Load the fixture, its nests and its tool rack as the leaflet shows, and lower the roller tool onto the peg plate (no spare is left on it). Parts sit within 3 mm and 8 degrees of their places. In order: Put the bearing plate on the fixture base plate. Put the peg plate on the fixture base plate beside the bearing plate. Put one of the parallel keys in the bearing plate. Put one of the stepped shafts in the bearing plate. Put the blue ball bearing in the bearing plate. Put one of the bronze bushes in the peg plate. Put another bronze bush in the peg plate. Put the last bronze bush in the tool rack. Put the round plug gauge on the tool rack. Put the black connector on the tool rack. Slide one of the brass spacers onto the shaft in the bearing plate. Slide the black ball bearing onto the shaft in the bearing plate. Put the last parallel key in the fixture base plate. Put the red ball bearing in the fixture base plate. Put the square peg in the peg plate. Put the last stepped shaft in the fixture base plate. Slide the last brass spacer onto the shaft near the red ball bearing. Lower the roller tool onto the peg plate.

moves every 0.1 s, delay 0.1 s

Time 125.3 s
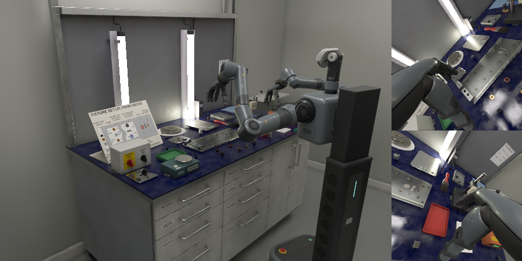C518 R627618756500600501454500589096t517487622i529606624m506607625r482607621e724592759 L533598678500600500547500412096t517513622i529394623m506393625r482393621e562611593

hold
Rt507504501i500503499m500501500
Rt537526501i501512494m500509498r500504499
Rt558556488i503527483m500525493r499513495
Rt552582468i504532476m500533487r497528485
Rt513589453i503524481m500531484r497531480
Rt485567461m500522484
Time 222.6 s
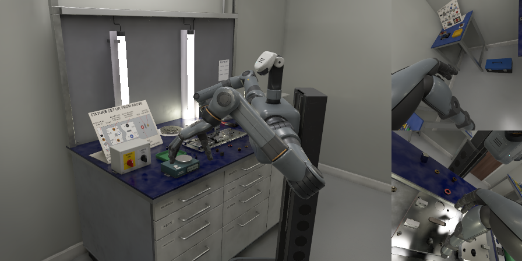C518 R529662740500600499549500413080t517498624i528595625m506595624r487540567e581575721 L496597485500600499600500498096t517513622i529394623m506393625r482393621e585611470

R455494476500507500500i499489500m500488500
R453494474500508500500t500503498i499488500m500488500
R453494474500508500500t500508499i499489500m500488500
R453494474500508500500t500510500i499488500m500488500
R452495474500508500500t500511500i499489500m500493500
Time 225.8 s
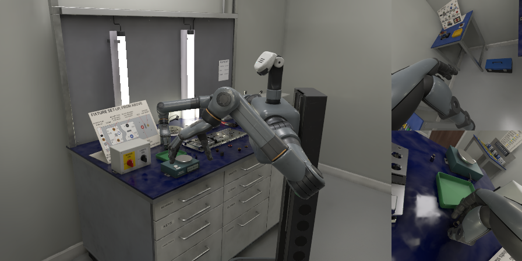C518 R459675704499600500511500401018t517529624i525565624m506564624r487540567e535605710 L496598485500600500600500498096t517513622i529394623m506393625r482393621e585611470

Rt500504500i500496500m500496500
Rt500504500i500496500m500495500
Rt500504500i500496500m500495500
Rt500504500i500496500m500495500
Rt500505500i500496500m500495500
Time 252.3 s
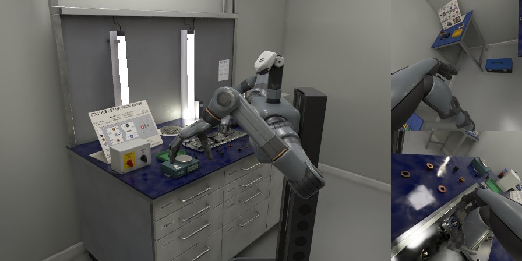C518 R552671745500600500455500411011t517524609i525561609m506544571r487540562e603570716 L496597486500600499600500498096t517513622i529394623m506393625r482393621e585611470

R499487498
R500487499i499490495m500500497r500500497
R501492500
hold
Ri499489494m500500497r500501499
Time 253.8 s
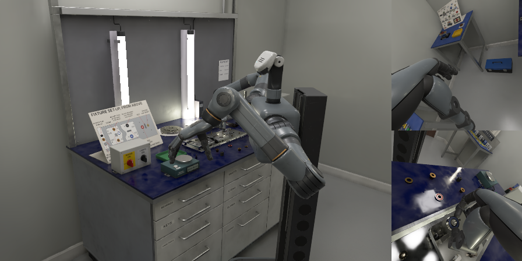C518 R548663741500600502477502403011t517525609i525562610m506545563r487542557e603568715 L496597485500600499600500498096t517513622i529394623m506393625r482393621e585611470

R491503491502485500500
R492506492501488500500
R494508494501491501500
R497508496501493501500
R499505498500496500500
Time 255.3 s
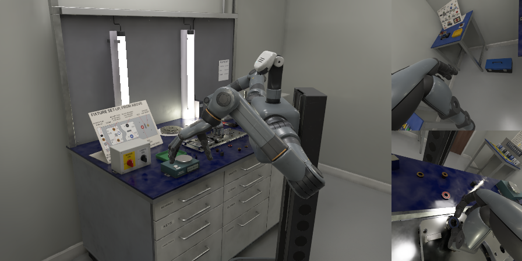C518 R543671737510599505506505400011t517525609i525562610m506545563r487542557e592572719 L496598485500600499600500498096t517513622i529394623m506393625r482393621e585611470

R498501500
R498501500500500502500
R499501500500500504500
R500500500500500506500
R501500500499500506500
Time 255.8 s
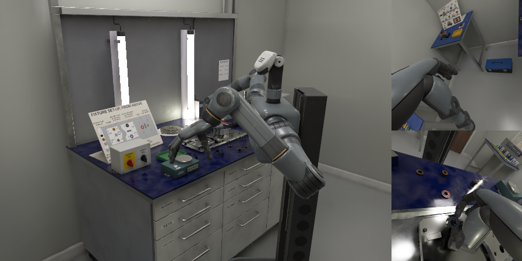C518 R543672737506600505506505400011t517525609i525562610m506545563r487542557e592572719 L496597485500600500600500498096t517513622i529394623m506393625r482393621e585611470

R501501500499500505500
R501501500500500503500
R501500500500500502500
hold
hold
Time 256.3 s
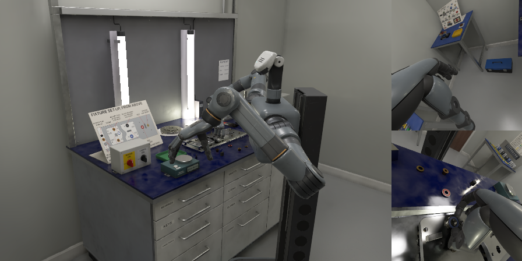C518 R543672737499600504505504400011t517526609i525562610m506545563r487542557e595571719 L496598485500600499600500498096t517513622i529394623m506393625r482393621e585611470

Rt502505497i499492496r500501500
Rt501502499i500497499
Rt500499500i500501500r500499500
Rt500498500r500499500
Rt499497500i500502500
Rt500497500i500503500
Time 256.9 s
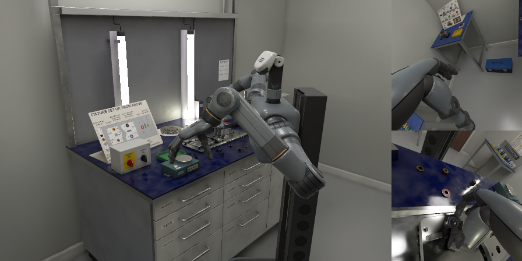C518 R543672737499600504505504400012t517525609i525563610m506545563r487542557e595571719 L496598485500600499600500498096t517513622i529394623m506393625r482393621e585611470

Rt500496500i501507500m500500502r500500502
Rt501499499m500500506r500499505
Rt500501499m500498507r500498506
Rt500502499i500503499m500499508r500499506
Rr500500505
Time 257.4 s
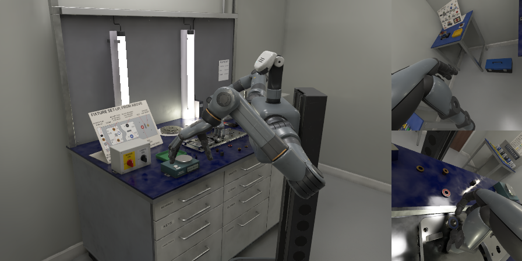C518 R543672737499600504505504400019t517521608i526570609m506544568r487541561e595571719 L496598485500600499600500498096t517513622i529394623m506393625r482393621e585611470

Ri500500499m500501504
R500499500i500499500r500500502
R500494500r500500501
R500487500m500500501
R500476500
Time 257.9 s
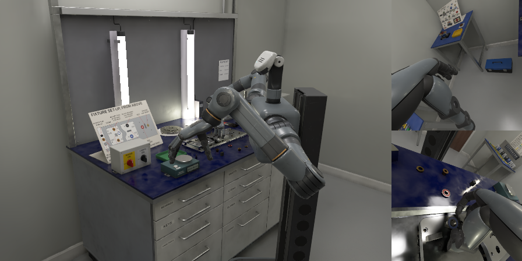C518 R543671737499600504505504400018t517523608i526570609m506544574r487540566e595571718 L496598485500600499600500498096t517513622i529394623m506393625r482393621e585611470

R500469500
R501478500
R500492500
hold
hold
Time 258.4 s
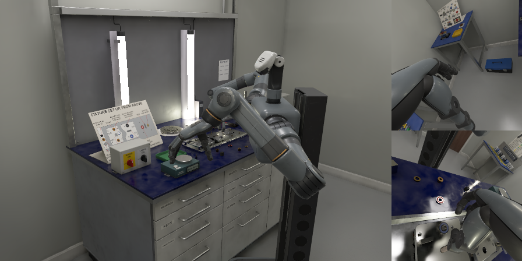C518 R543660736499600504505504400018t517523608i526570609m506544575r487540566e600569716 L496598485500600500600500498096t517513622i529394623m506393625r482393621e585611470

hold
hold
R495495499500503500500
R488490499500507500500
R481487499500510500500
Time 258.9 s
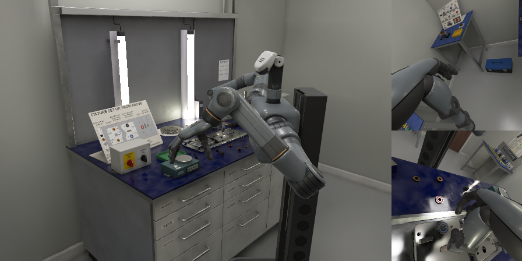C518 R542660736499600504504504400018t517523608i526570609m506544575r487540566e600569716 L496597485500600500600500498096t517513622i529394623m506393625r482393621e585611470

R477486499499512499500
R472485499499515500500
R468485499499518500500
R466485499500519500500
R466486498500518500500
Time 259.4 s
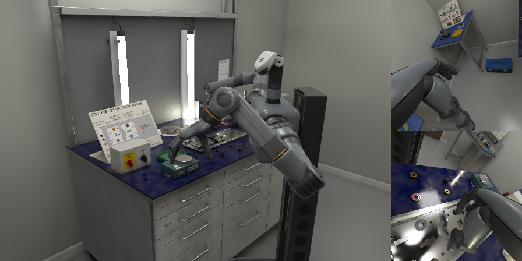C518 R529652736501600503478503402018t517523608i526570609m506544575r487540566e597569717 L496598485500600499600500498096t517513622i529394623m506393625r482393621e585611470

R467486499499518501500
R467487499499518501500
R467488498500518500500
R467489498500518500500
R466490498499518501500
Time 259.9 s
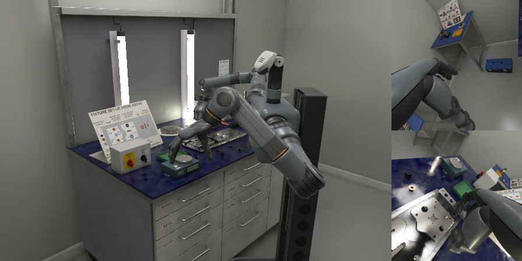C518 R511645736502600502447503415018t517523608i526570609m506544575r487540566e593570719 L496597485500600499600500498096t517513622i529394623m506393625r482393621e585611470

R467490499499519501500
R467491499500519501500
R467491499500518501500
R467492498500518501500
R467492499500518501500
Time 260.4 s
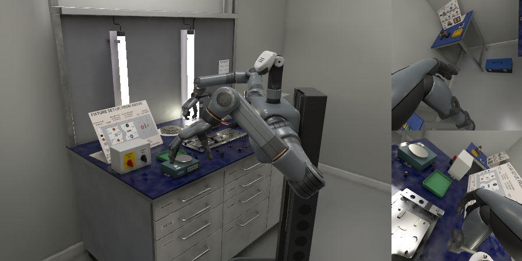C518 R492640735502600501421502438018t517523608i526570609m506544575r487540566e587571720 L496597485500600499600500498096t517513622i529394623m506393625r482393621e585611470

R466493498500518501500
R467494499500519500500
R467496499500519500500
R469498499500517501500
R474501499501514501500
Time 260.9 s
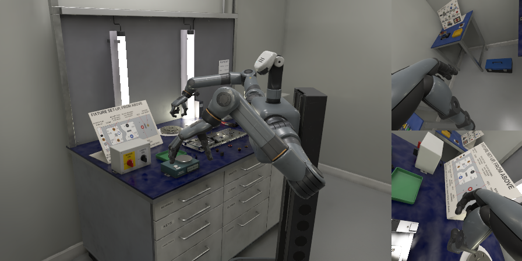C518 R474637735501600500405501469018t517523608i526570609m506544575r487540566e579573721 L496598485500600499600500498096t517513622i529394623m506393625r482393621e585611470

R480502499501511501500
R490502500501506501500
hold
R501500500
R501500500500500500500
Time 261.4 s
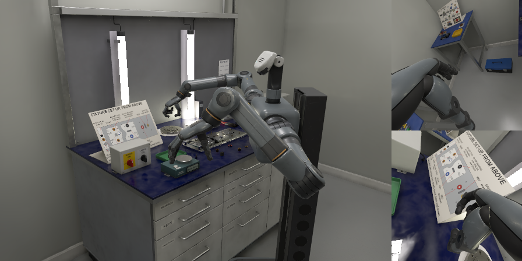C518 R465637734500600500401500484018t517523608i526570609m506544575r487540566e575575722 L496598485500600499600500498096t517513622i529394623m506393625r482393621e585611470

R500500500
B500500506
B500500517
B500500532
R499499498 L501500498 B500500545
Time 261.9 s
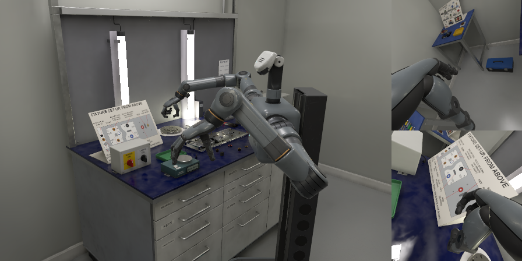C518 R462637731500600500402500481018t517523608i526570609m506544575r487540566e573575721 L499597483500600499600500501096t517513622i529394623m506393625r482393621e587611470

B500500554
L501501498 B500500562
R500500499 B500500568
B501500574
L501499500 B501500577
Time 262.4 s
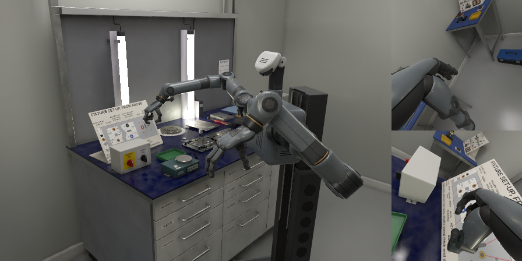C518 R436637696500600500408500460018t517523608i526570609m506544575r487540566e548575713 L527598463500600500597500523096t517513622i529394623m506393625r482393621e614611470

B501500579
R500500499 B501500578
L501500500 B501500574
B501500568
R500500501 B502500560
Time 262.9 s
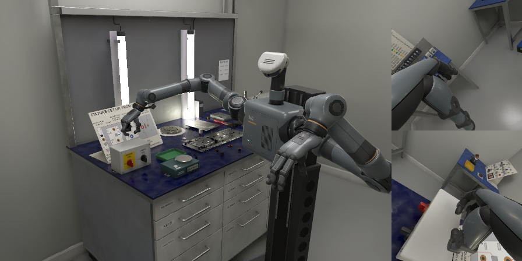C518 R414637646500600500423500436018t517523608i526570609m506544575r487540566e517575693 L569598448500600500587500550096t517513622i529394623m506393625r482393621e649611479

B502499551
L498500501 B501499541
R500500502 B501499530
B501499516
R500500503 L499499501 B499499506
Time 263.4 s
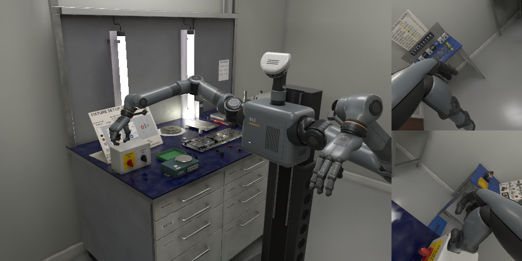C518 R409637616500600500434500425018t517523608i526570609m506544575r487540566e501575677 L592598445500600500578500563096t517513622i529394623m506393625r482393621e669611489

B492499505
B481499510
R503498501 B470499515
B459499516
B450499520
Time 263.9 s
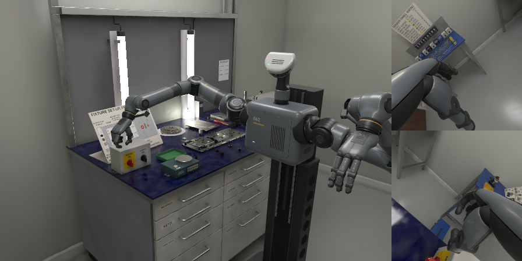C518 R415637610500600500439500421018t517523608i526570609m506544575r487540566e502575676 L608598450501600500574500568096t517513622i529394623m506393625r482393621e681611498

R501499501 B443499526
L501499502 B438499531
B434499534
B433499536
B435499537
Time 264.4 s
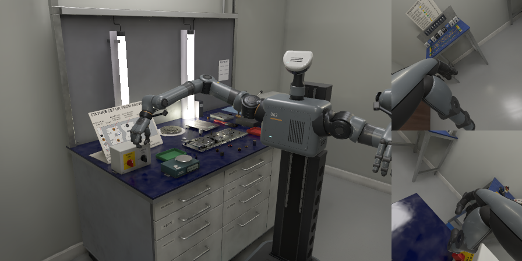C518 R439637609500600500450500414018t517523608i526570609m506544575r487540566e516575685 L651598475500600500565500576096t517513622i529394623m506393625r482393621e715611530

B438499536
B443499534
B450500529
B458500524
B469501518
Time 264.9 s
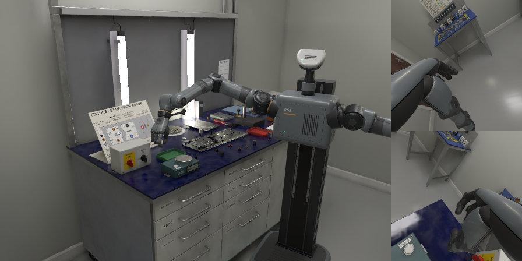C518 R461637610500600500461500408018t517523608i526570609m506544575r487540566e528575694 L689597504500600500554500584096t517513622i529394623m506393625r482393621e746611568

B480501513
R498502499 L496501496 B491501506
B496501499
L498501497 B493501488
B487501474
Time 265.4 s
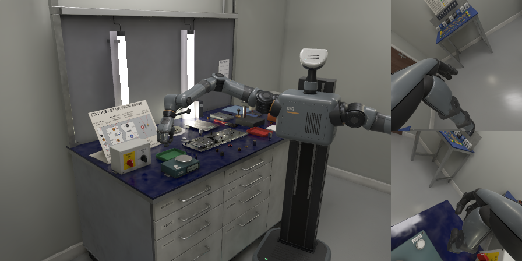C518 R466637612500600500463500407018t517523608i526570609m506544575r487540566e533575699 L695598511500600500553500585096t517513622i529394623m506393625r482393621e754611580

R501498505 L501498504 B480502461
B475502451
R500499504 B470503443
R500500501 B466503437
L500501499 B463503431
